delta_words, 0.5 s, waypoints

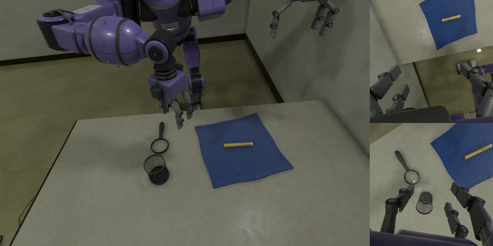R -89 465 484, -1 100 0, 79 1 -62, 82. L 329 292 635, 0 100 0, -100 0 -1, 128. Camera 702, -8 73 68, 99 11 0

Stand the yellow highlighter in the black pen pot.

R right 77 down 69 away 3 cw 22 close 17 L right 0 tipaway 0
